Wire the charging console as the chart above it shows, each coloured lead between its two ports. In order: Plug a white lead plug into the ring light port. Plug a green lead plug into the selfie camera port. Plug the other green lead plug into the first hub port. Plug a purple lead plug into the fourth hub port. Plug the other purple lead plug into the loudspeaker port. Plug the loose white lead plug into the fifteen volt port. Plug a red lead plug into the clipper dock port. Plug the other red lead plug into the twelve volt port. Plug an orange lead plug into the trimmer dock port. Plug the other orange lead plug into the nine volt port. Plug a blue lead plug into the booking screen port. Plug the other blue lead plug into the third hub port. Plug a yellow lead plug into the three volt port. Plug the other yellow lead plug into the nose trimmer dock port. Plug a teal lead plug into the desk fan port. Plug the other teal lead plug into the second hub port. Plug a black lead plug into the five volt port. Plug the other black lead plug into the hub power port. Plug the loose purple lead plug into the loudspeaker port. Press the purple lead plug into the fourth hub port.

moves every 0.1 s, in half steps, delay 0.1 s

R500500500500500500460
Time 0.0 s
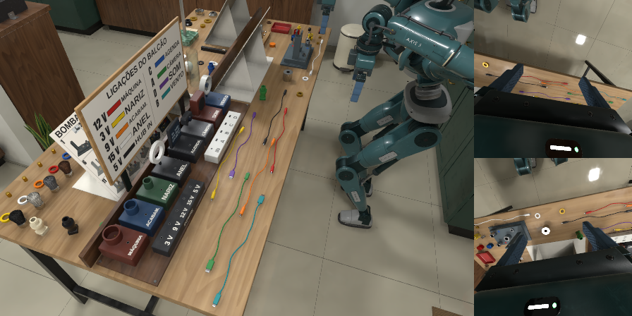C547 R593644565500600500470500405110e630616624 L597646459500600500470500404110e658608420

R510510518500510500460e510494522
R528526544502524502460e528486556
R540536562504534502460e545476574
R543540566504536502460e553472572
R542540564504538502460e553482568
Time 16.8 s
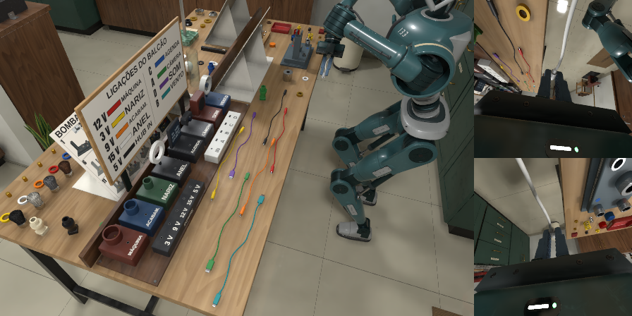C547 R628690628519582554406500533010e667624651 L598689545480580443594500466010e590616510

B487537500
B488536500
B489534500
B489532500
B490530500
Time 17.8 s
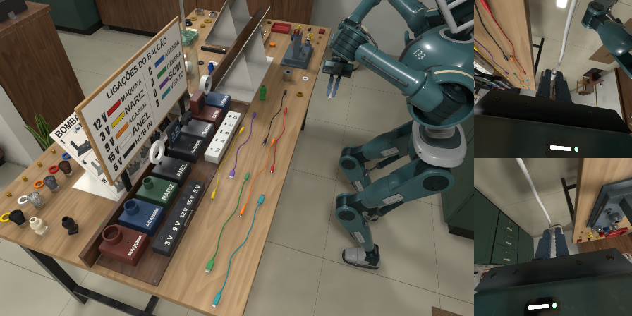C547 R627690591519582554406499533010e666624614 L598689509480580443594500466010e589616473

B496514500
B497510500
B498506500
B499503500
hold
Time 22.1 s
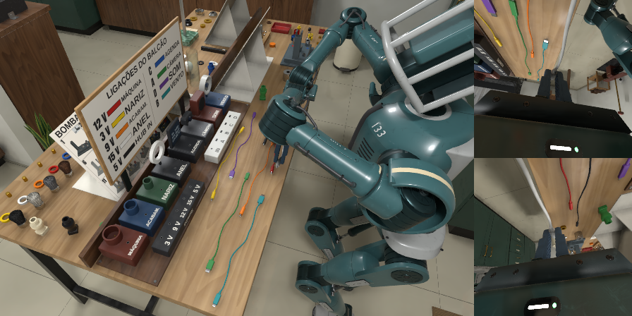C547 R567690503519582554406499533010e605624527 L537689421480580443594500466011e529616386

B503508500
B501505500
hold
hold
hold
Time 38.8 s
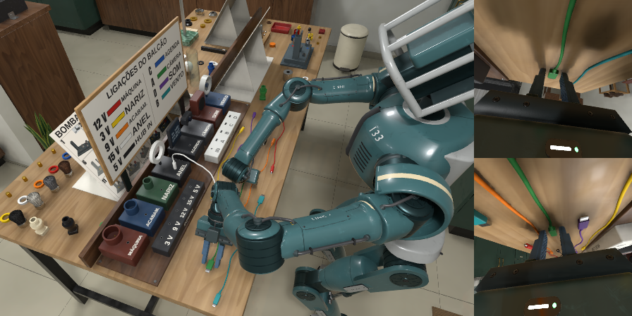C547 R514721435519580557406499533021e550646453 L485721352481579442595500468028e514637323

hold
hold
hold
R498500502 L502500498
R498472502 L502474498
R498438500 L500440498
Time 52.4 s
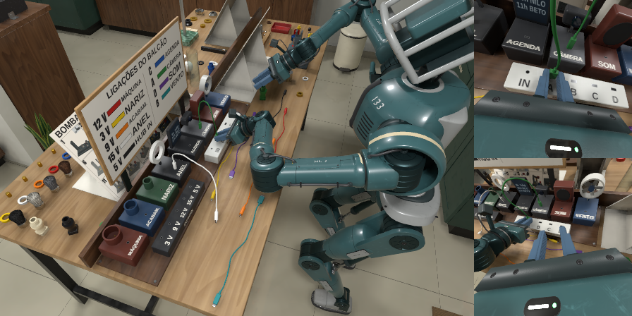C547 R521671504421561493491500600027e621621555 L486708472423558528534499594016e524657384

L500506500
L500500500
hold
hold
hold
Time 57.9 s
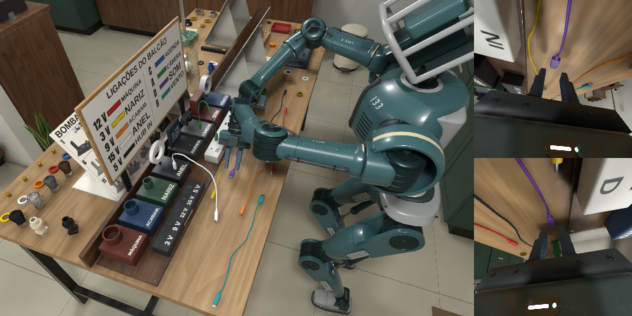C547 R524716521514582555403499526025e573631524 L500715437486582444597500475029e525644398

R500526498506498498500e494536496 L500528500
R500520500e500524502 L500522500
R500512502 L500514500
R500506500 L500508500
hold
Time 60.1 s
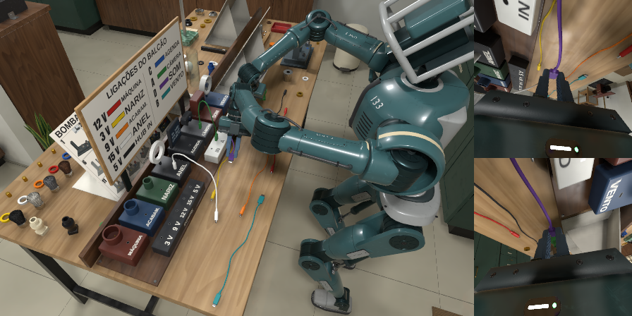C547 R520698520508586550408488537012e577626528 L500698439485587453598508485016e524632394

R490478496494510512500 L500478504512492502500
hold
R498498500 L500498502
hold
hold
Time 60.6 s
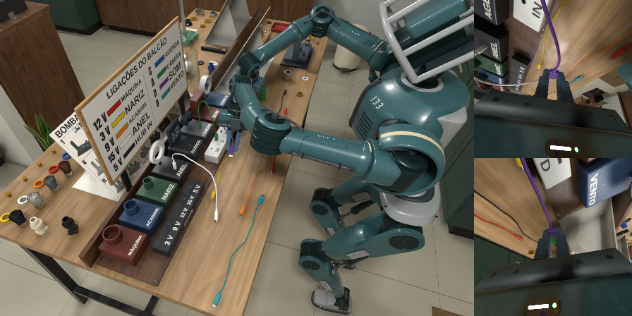C547 R518693520504589545413481545012e579623530 L500693440486591461599512491016e524629390

R490496498494508512500 L498496504510494504500
R480492496488518522500 L498492510522488508500
R476490494486522526500 L498490512528486508500
R476492492486522526500 L498490512526486508500
R476490492486522526500 L498490512526484508500
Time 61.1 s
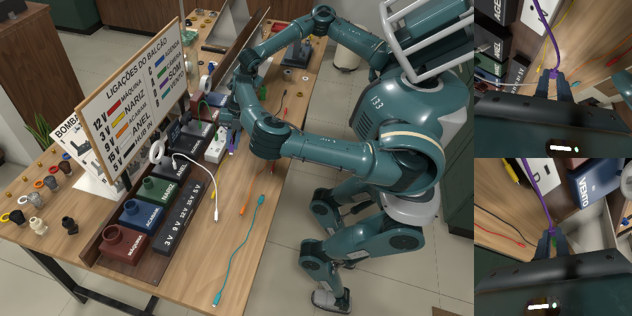C547 R514692519497592539421474555012e580623532 L500692442484595472599516500016e523628385

R476490492486520526500 L498490514526484508500
R474490492486520526500 L498490514526486510500
R474492494486520526500 L498490512526486510500
R474490494486522526500 L498490512526486508500
R474490492486522526500 L496490514526486508500
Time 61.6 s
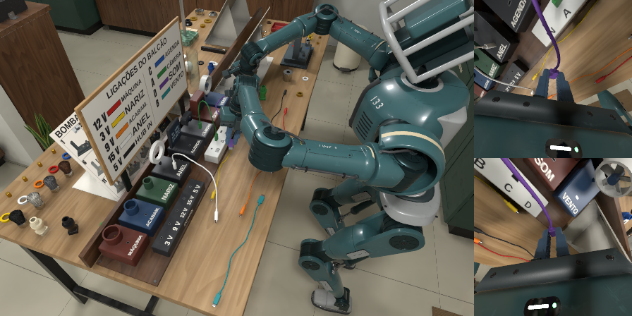C547 R507689517481594529441466573012e583624535 L499689446478597493596523519016e522627376

R472490490488520524500 L498490514526486508500
R472490492486520524500 L498490514526484508500
R472488494486522526500 L498490514526484508500
R472490494486522526500 L498490514526486508500
R472492490486520526500 L496490514526486510500
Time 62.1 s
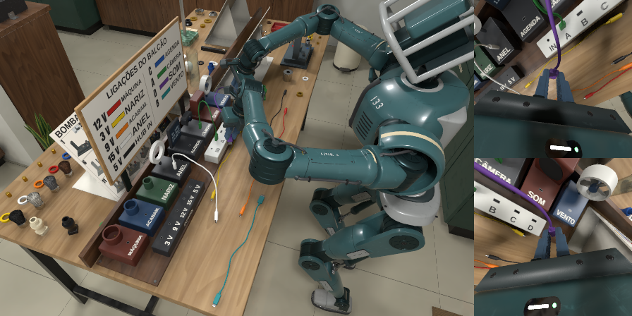C547 R500687515464591522466465588012e585625537 L499686449470595513590523538016e522628368

R472494490486520526500e502500502 L496490514526486510500
R472496492486522526500e500500500 L498492516526486508500
R472498492486522526500e500508502 L496492516526486508500
R472502492488520526500e498516502 L496492518528486508500
R470502494488520526500 L496492516528486508500
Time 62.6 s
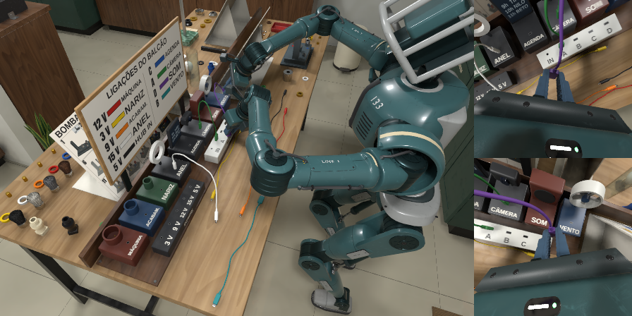C547 R492685512448583520493473596012e586626538 L498684453460586531582519555016e523631362

R470500492486522526500 L496492516526486508500
R470498492486522526500 L494490516526486510500e500510496
R468498492486522526500 L494490516526484510500
R470500492486520526500 L496492516526484508500
R472506492488520524500 L496492514524486508500
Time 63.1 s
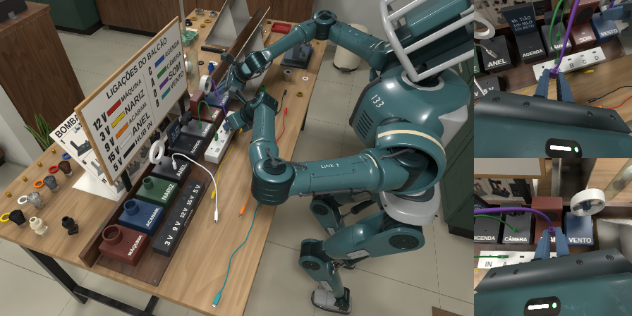C547 R484685510433571522518486597012e583631537 L496681458448573544572509569016e523635359

R474512494488518522500 L496490514522488508500
R480530496492514518500 L498494510516492506500
R486548498494510512500 L498496506510494504500
R494556498 L498498504506496502500
R498554498
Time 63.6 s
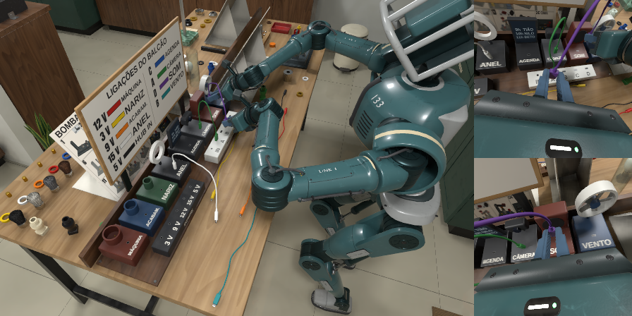C547 R478691509425561527533500594012e580640534 L495680461439561550564501577016e523640359

R500538500
R500522502
R502510500
R502506500
hold
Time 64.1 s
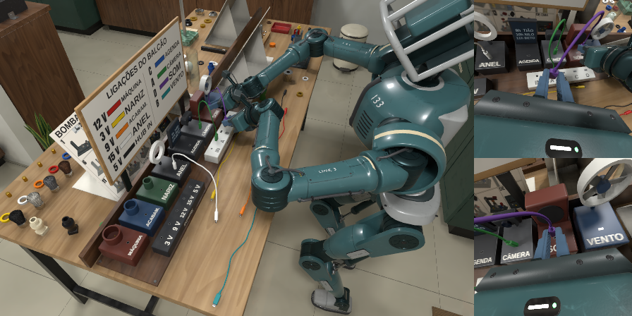C547 R477700509425560527534500594012e580645533 L495679461439561551564500577016e523640359

hold
hold
hold
R498504500
R498510502
R500514500
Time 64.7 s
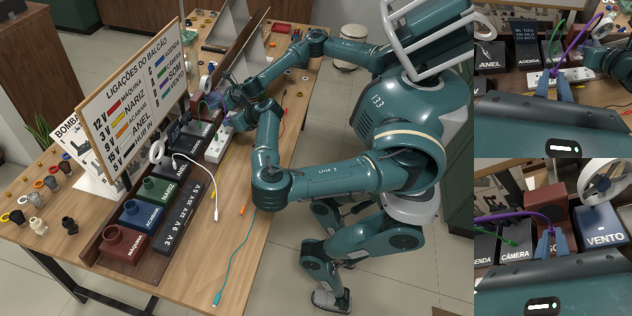C547 R477701509425560527534500594012e580645533 L495679461439561551564500577016e523640359

R500514500
R500512500
R500512500
R502518500
R502522500
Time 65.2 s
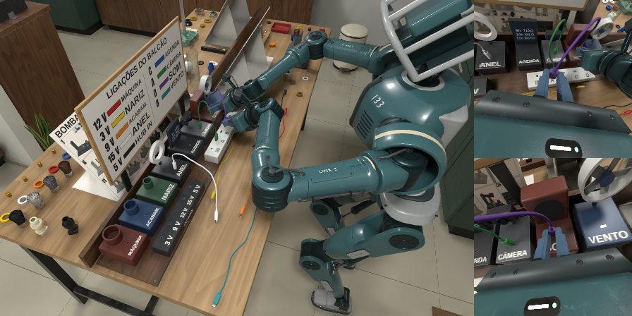C547 R477703509424560527534500594012e579647533 L496679461439560551564500577016e523640359

R504528500
R504532500
R504528500
R504526500
R502518500
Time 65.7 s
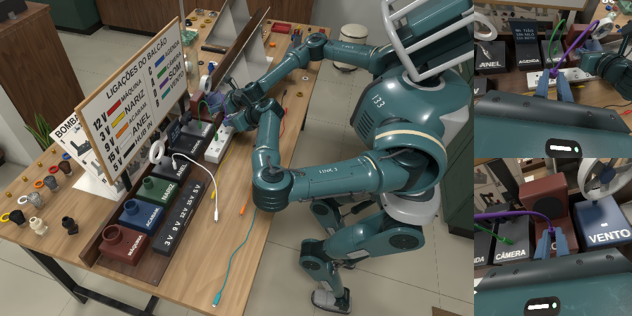C547 R477705509423558527534501594012e580649533 L496679461439560551564500577016e523640359

R502510500
R500502500
R500498500
R500496500
hold
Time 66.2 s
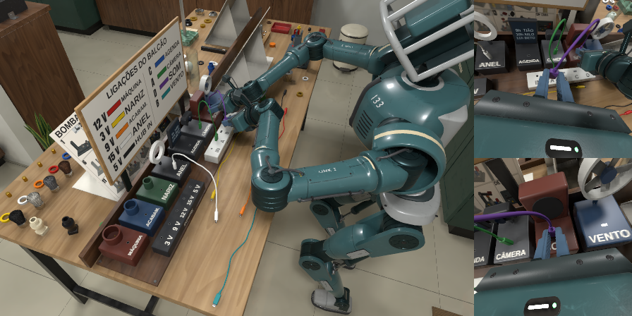C547 R477705509425560527534500594012e580648533 L495680461439561551564500577016e523640359

hold
R500498500500500500515
R504494500
R524474492
R542450486e518466524
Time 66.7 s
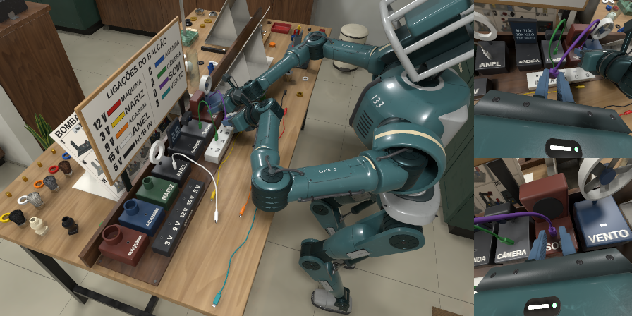C547 R478703509425560527534500594027e580648533 L495679461439561551564500577016e523640359

R550432484e526456530
R552426488502500500500e526458528 L502500502
R556432500502496500500 L504504516500496500500
R562440516500490498500 L508508530500492500500
R568456539500486498500 L514510548500488500500
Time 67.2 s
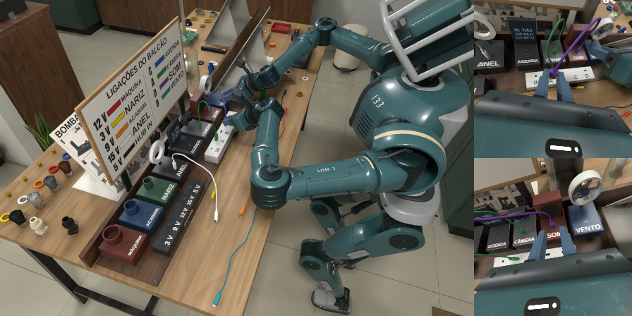C547 R492686506424560525531500595027e587638541 L496680463438561550562500578016e522641361

R572470555500480500500e600480557 L520514562500484500500
R574478563500478500500e616482555 L521516570500482500500
R576478563498476500500 L523516572500482500500
R576478563500476498500 L523516570500482500500
R574478563500478498500 L523518570500482500500e523506600
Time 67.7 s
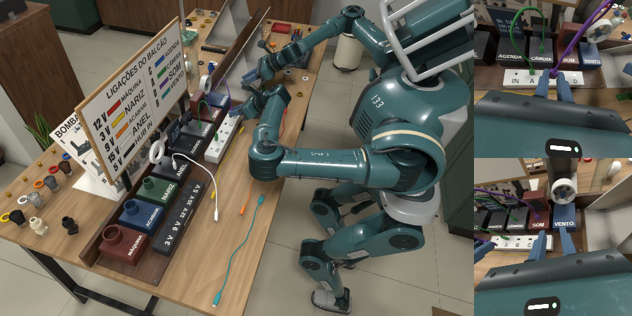C547 R512677522421560510513500599027e615633556 L501684481431561539550500587016e522644383

R574478563500478500500 L521518570500482502500e529506594
R574478561500478500500 L519518568500484502500
R562482552500480500500 L508524562500486500500
R544486540500486500500 L496528558500490500500
R524492524500492500500 L480538548500494500500
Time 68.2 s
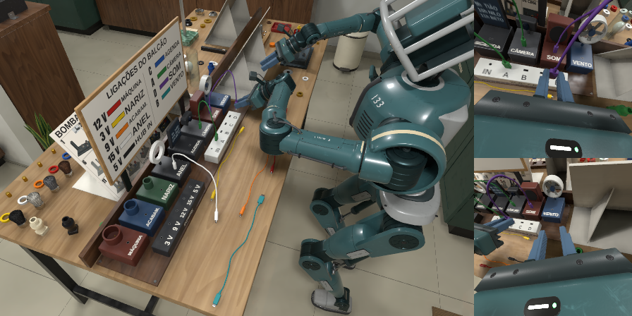C547 R531672538420560495494500600027e646635558 L505690499426561528535500593016e530648409

R510496510 L470544536
R502500502 L470546524e518512522
L480542516e514502520
L490530508e508502510
L496518502e502504500
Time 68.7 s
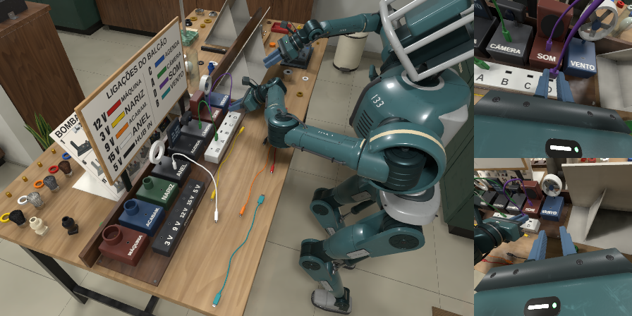C547 R533671540420560493492500600027e651636558 L499701507425561527534501594016e537652419

L498510498
L498506498
L500502500
hold
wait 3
L500500502
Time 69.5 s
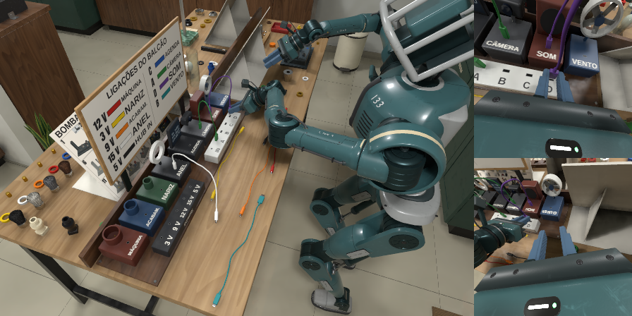C547 R533671540420560493492500600027e651637558 L498703507425561527534500594016e537652419

hold
hold
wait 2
L500506500
L498514500
L498516500
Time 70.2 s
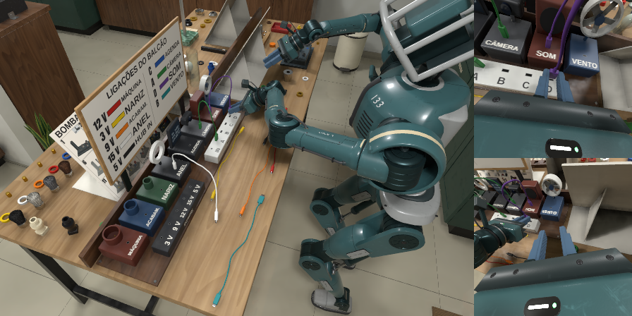C547 R533671540420560493492500600027e651637558 L498704507425561527534500594016e538653419

L500514500
L502512500
L502512500
L502518500
L504524498
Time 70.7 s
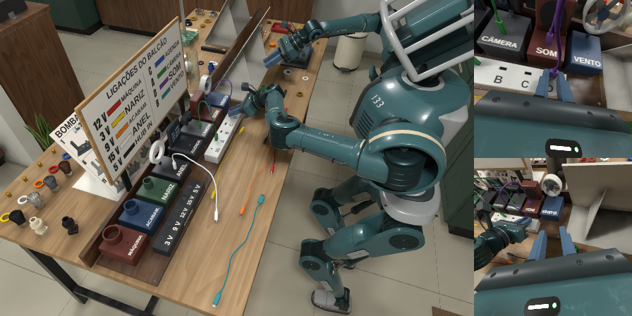C547 R533671539420560493492500600027e651637558 L498706507425560527534500594016e538654420

L504528498
L504532498
L506528498
R498502502 L504526498
L504520498
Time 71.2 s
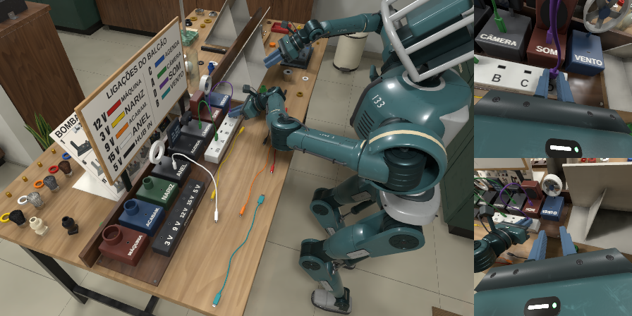C547 R533671539420560493492500600027e651636558 L498708507423558528534500594016e539656420

L502510498
L500504500
L500498500
hold
hold
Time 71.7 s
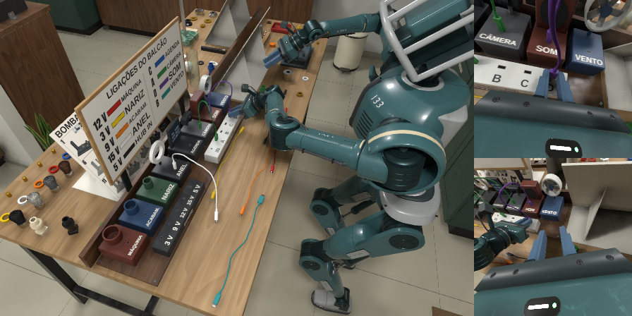C547 R533671540420560493492500600027e651637558 L498708507425561527534500594016e539655420

hold
L500498500500500500515
hold
hold
hold
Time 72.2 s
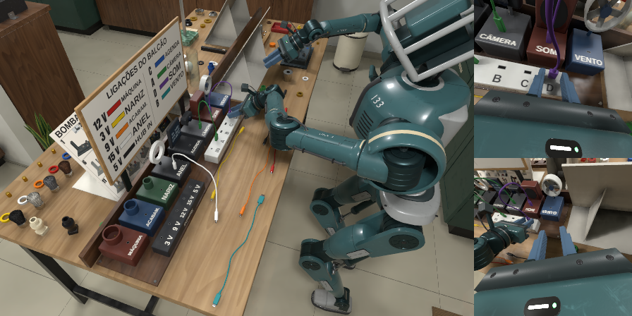C547 R533671540420560493492500600027e651637558 L498707507425561527534500594031e539655420

L514486494
L536464486
L552450478
L560448470498502498500
L552454454492506496494
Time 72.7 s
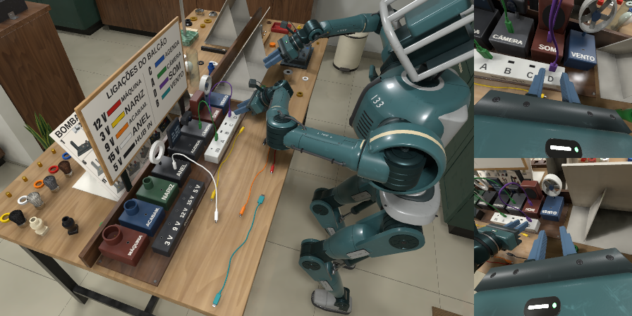C547 R533671540420560493492500600027e651637558 L507700504425561527535500594031e536652417

L533462434486512494500
L515470418482518490500
L501476408476522488500e459460416
L493478402474522486500e463456406
L491478400474524486500
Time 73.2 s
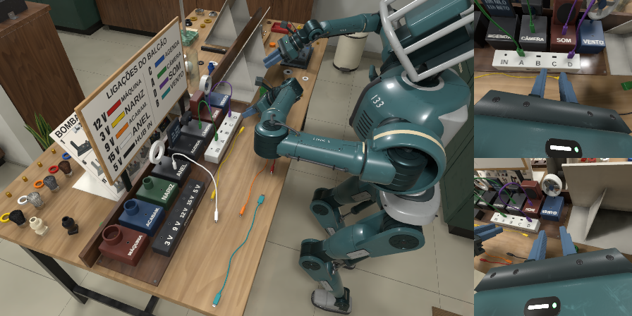C547 R533671540420560493492500600027e651637558 L513690484435570528549511587025e526643400

L491480400474524486500
L489486400474524486500
L485492402474524486500
L479500402474524486500
L475508404474524488500
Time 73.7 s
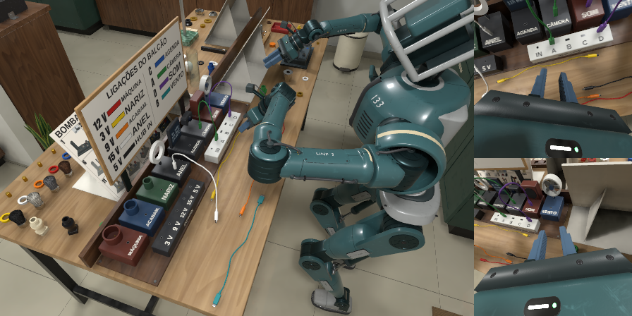C547 R533671540420560493492500600027e651637558 L510686457450583523569522569025e521634374

L475512406474524488500
L475512408474524486500e513488424
L473510406474524486500e517488430
L473510406474524486500e519492434
L473510406474524488500e522494438
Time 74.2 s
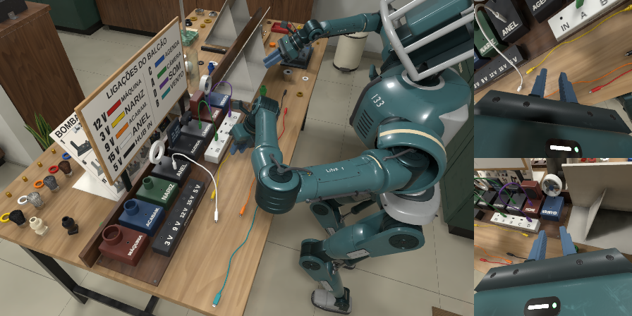C547 R533671540420560493492500600027e651636558 L503689431465593512585527545025e525632352

L471508406476524488500
L471510404476524488500
L469520410476524488500
L469536418476522488500
L467552428478520490500
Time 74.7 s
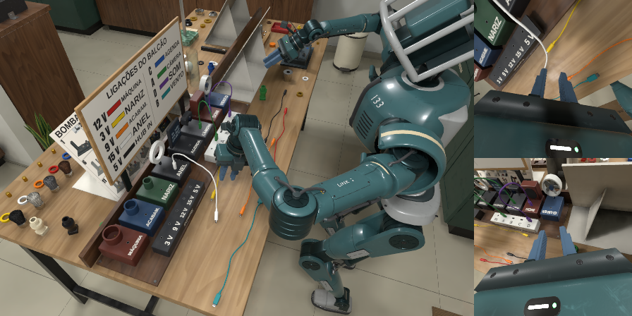C547 R533671540420560493492500600027e651637558 L495693406477597497595524519025e531632337

L466562438482518492500
L470558452486514492500
L478540468490508496500
L488522482494504498500
L496512492
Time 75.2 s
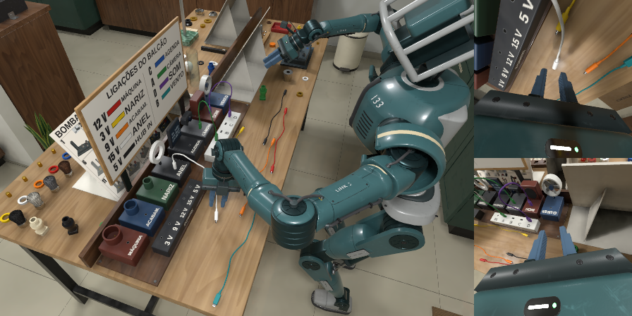C547 R533671540420560493492500600027e651637558 L488707393482597486598518504025e531637335

L498506496
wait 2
L500500502
hold
L500514500
L500538498e496510506
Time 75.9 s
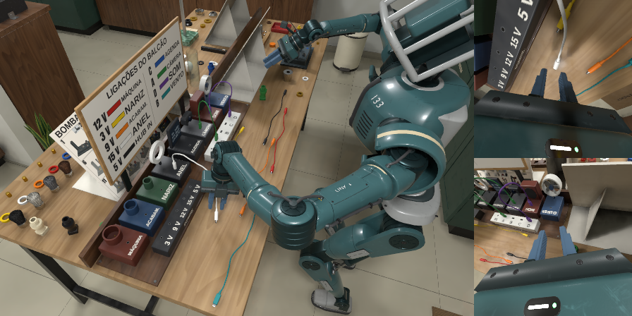C547 R533671540420560493492500600027e651637558 L488708392483597486598518504025e531637335

L500548498500498502500e494512510
L500544500
L500532500
L498520500
L500512500
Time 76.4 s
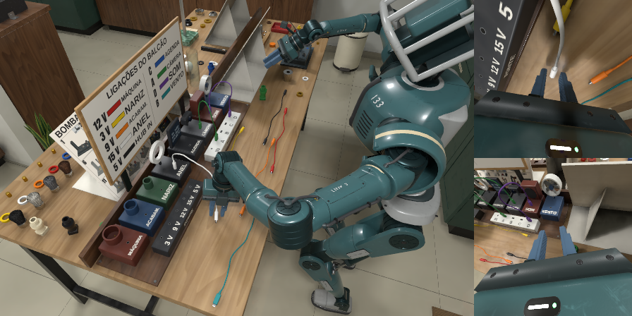C547 R533671540420560493492500600027e651637558 L488718392482597486598519504025e530640337

hold
hold
L500500500500500500475
hold
hold
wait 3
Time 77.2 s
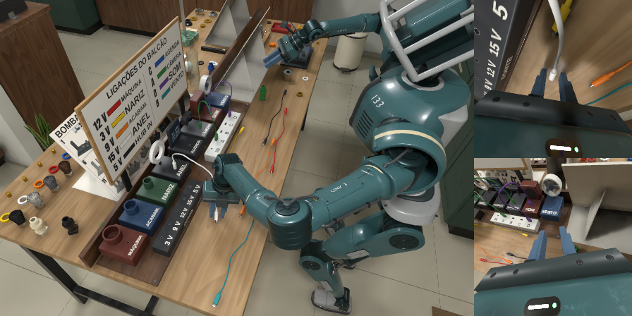C547 R533671540420560493492500600027e651637558 L488720392482597486598519504024e530641337

hold
hold
hold
hold
L498468500
L496440502502498500500
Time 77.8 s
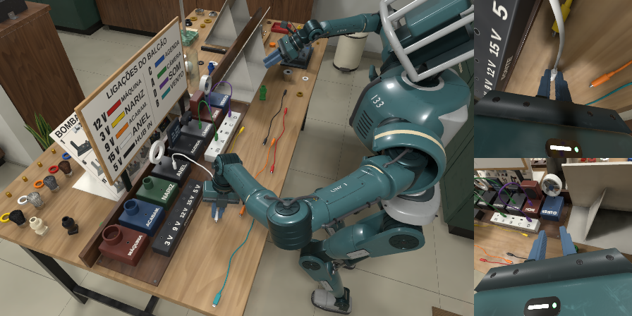C547 R533671540420560493492500600027e651637558 L488720392482597486598519504011e530641337

L492436504510494502500
L486450506516490506500
L480462510522486508500
L476472512528484510500
L474476512530482510500
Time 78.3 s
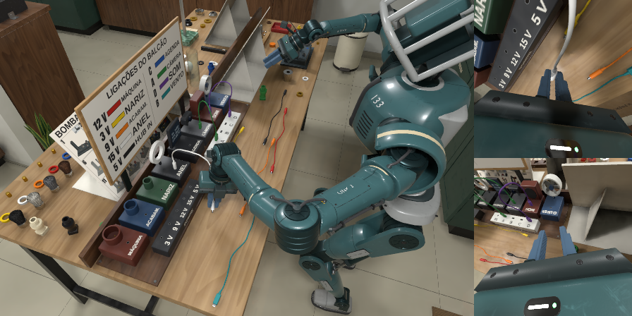C547 R533671540420560493492500600027e651637558 L485705394479598495597522513011e533637332

L474478512530482510500
L474476512530482510500
L474476512530482512500
L474476510530484512500
L474478510530484510500
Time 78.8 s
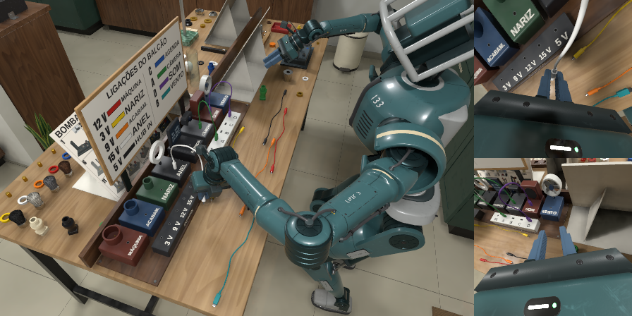C547 R533671540420560493492500600027e651637558 L478699397468593518590524536011e538638326

L474482510530482510500
L474486510530482512500
L476494510530482512500
L476498510530484510500
L476504510530484510500
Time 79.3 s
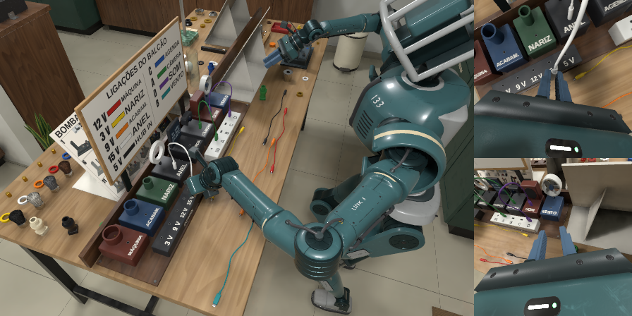C547 R533671540420560493492500600027e651637558 L471695400455581536580520557011e542641321

L476506510530482512500
L476506510530482512500e506508494
L478506510530482510500e504514498
L478508508530482510500e504520498
L480514506526484510500e504530500
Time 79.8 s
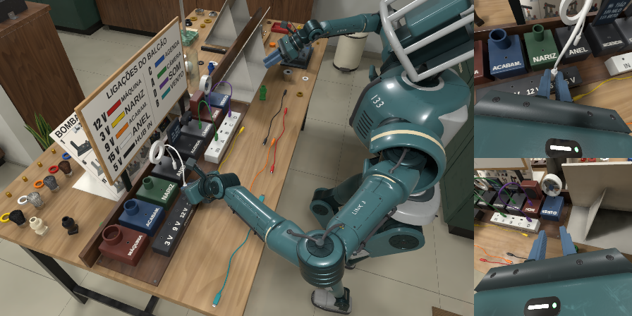C547 R533671540420560493492500600027e651636558 L464696402440564548568508573011e543644319

L486520506520490508500e502530502
L492524504512494504500e502524502
L496522500506496502500
L498516500
L500510500
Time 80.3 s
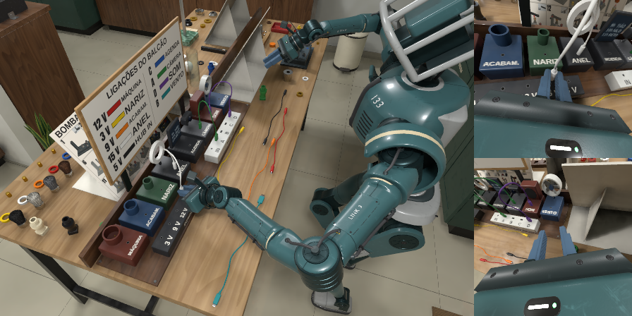C547 R533671540420560493492500600027e651637558 L461701404433552552561500579011e544651320

L500504500
hold
hold
hold
L500508500
L502514500
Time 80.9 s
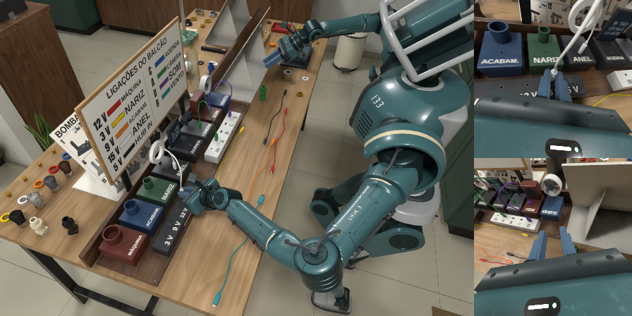C547 R533671540420560493492500600027e651637558 L461703404432552552561500579011e544652320

L502516500
L500512498
L500512500
L500514498
L500518498
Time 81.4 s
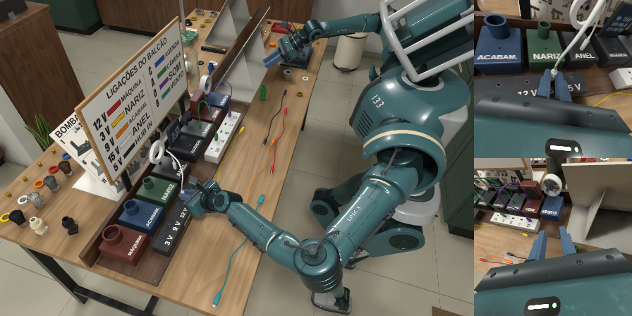C547 R533671540420560493492500600027e651637558 L461706404432552552561500579011e544654320

L502526498
L502532496
L502536496
L502530496
hold
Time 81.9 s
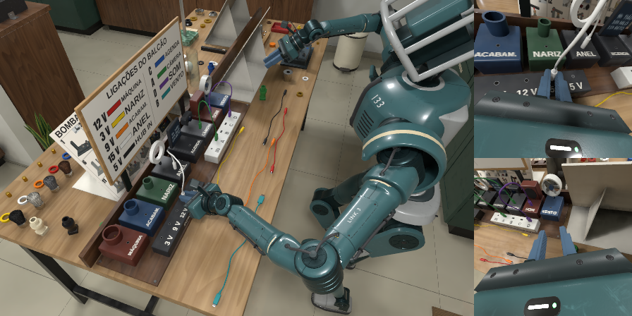C547 R534671540420560493492500600027e651637558 L461708404431550553561500579011e545656320

L502522498
L500514498
L500506500
L500502500
L500500500
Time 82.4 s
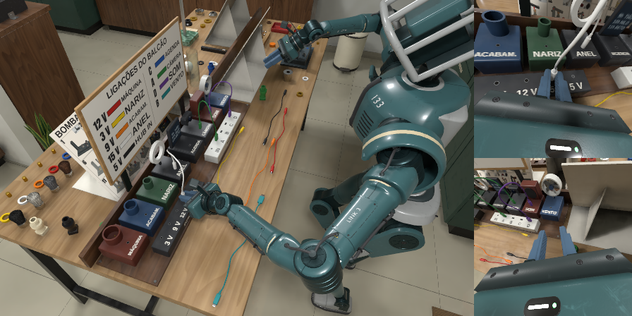C547 R533671540420560493492500600027e651637558 L461708404432551552561500579011e544656321

hold
hold
L500500500500500500515
hold
hold
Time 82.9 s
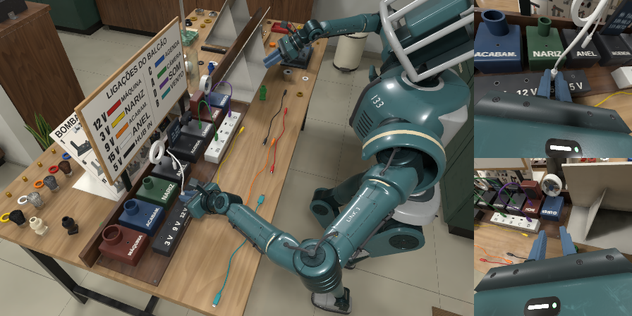C547 R533671540420560493492500600027e651637558 L461708404432552552561500579015e544655321

hold
hold
hold
L512486490
L530464476
R502500500502498498500 L546448466498500500500
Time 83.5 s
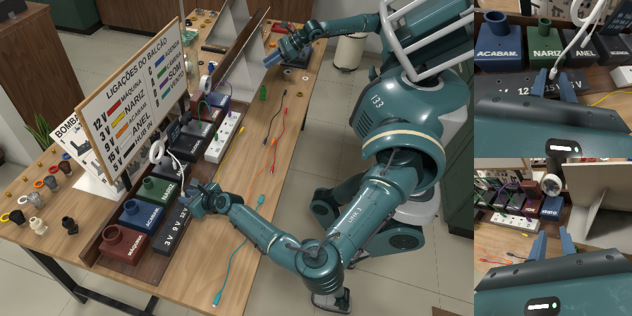C547 R533671540420560493492500600027e651637558 L463706402432552552561500579026e545655320

R502502498 L554448464496502498500
R504508496506494494497 L556456476492506496503
R510518492510488486500 L554468496484510494500
R514524492514484482507 L552480518478514492495
R516528490518482480500 L548486532472518490500
